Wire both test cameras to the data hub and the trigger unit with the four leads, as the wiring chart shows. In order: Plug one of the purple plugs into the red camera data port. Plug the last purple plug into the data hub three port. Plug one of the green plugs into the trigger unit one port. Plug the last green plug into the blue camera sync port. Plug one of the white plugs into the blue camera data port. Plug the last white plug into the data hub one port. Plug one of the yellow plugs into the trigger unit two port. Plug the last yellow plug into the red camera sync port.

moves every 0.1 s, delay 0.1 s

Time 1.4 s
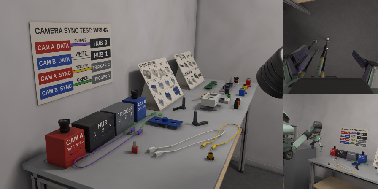C515 R655555448500600500557500582120e586523398

hold
B502498501
B508494502
B516489504
B525483506
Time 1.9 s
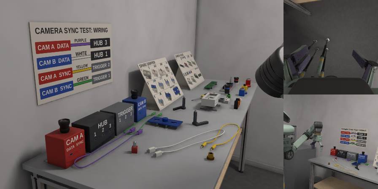C515 R653555452500600500556500583120e584523401

B533477509
B539473510
B546468512
B549466513
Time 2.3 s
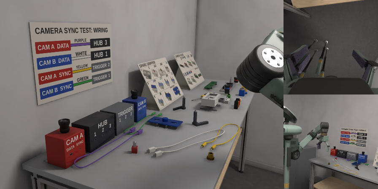C515 R642555469500600500554500584120e576523415

B554462514
B557461514
B557461514
B557461515
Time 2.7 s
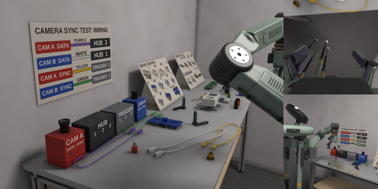C515 R626555493500600500550500586120e562523437

B555462515
B554463514
B550465513
B545469512
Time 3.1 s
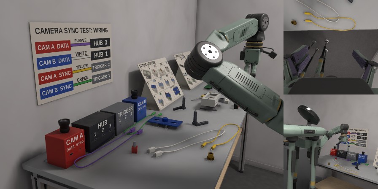C515 R610555516500600500547500588120e548523457

B539473510
B532478508
B524483506
B515489504
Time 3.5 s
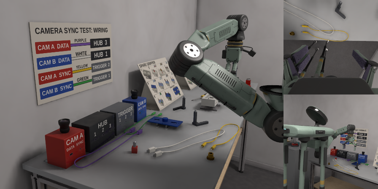C515 R599555529500600500544500590120e539524469

B507494502
hold
hold
hold
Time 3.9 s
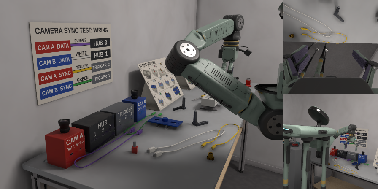C515 R598555531500600500544500590120e538523471

hold
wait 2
R502501499500499498500
R506503499499497496500
R509504499499495493500e498502496
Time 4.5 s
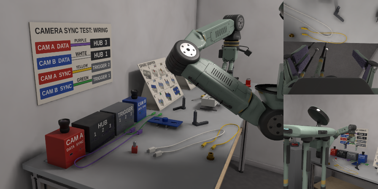C515 R599555531502600500543499590120e537524470

R513505498498494490500e497502493
R516505497498491487500e496504492
R519505497497489485500e494506491
R522504497496487483500e494507490
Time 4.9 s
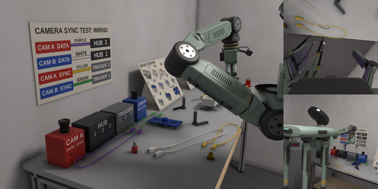C515 R605557530517598498532496595120e536525467

R525501497494484480500e493509488
R527497498492481477500e492510486
R528492500490479474500e492510484
R528487503488477472500e491512483
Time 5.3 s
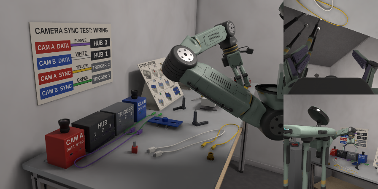C515 R616557529546589497507499600120e533529462

R527481506486474470500e491514481
R523475511484471468500e491515479
R516470516480469466500e492516477
R508465522477468464500e492517476
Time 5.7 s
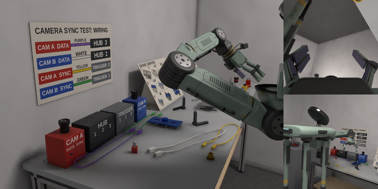C515 R626549533579561507473525593120e530534453

R497462529475467461500e493518474
R484461535472465459500e494518472
R470465539469465457500e495519471
R457472541469466456500e496520472
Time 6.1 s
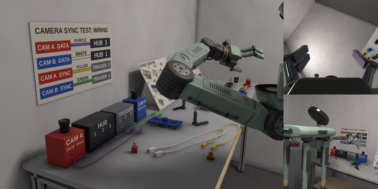C515 R623533546592518536464575555120e528540442

R445481542469467456500e498518472
R435492542470466455500e500516474
R434504537473468460500
R435516534475468467500
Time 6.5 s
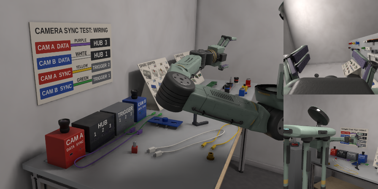C515 R599527563565489575509599506120e528546432

R441526529478469476500
R451534524479471486500e501497499
R461540520479474497500e501491508
R474543514478478508500e501485515
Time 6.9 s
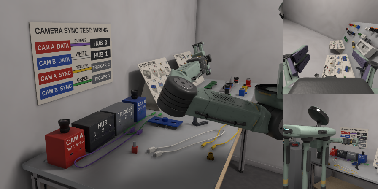C515 R576538574526503597541590486120e529545431

R483543507477482515500e502481519
R488542500475487520500e504479522
R487538494474490522500e505478521
R483534487473492520500e506480519
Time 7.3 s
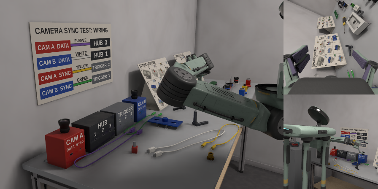C515 R568556576499538593527589464120e530537439

R476530480472491516500e505483515
R468526473472489510500e504488510
R461521468473486503500e503493505
R455517463476482497500e501499500
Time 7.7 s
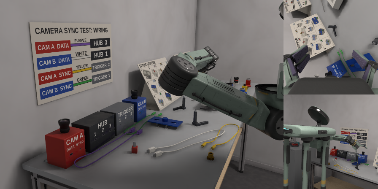C515 R557569566477569569518572434120e531533443

R452513458478479492500e500502495
R450511454480476489500e499505491
R454509453482475486500e498507489
R458507452484475485500e498509487
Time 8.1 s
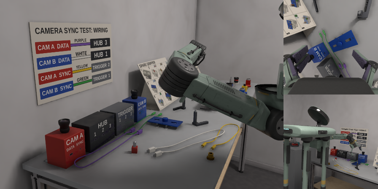C515 R537574548472589537548546425120e530536439

R464506452486476485500e498509486
R470505456488479486500e499509487
R476503460490481487500e499508488
R482502466492484488500e499509490
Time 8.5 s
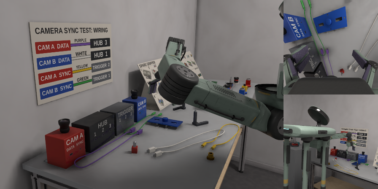C515 R524577529485598512577519439120e530540433

R486501471493487490500
R489501477494490492500
R493501484496493495500
R496500492498496497500
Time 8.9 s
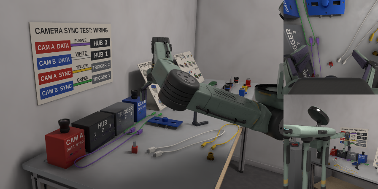C515 R518577517498600502588502453120e530542430

R498500496
hold
hold
hold
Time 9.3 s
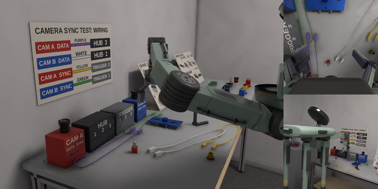C515 R518577515500600500589500455120e530542429

R493501504500501500460
R484503508500502500460
R474507513499503500460
R468512516499503500460
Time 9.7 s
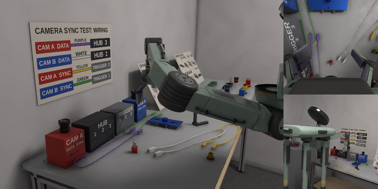C515 R512579518500600500588499453107e528544434

R468523517500504501460
R471535514500505501460e493517513
R481538509500504501460e495517505
R491535504501503501460e496517499
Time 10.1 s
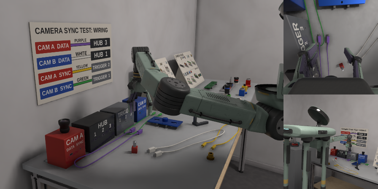C515 R500591524501600499585499448071e525550440

R498528502501502501460e497515496
R499520500e498510497
R500510500
hold
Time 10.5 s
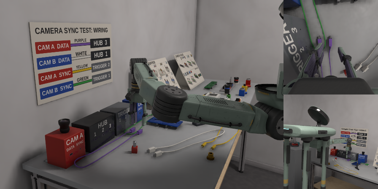C515 R499600524500600500584500446035e524555439

hold
R500499500500500500496
hold
R500500500
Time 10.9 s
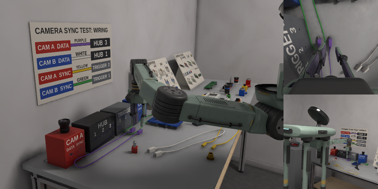C515 R499600524500600500584500446027e524555439

hold
hold
R499507501500500500484
R497514503
R497516503500499500500
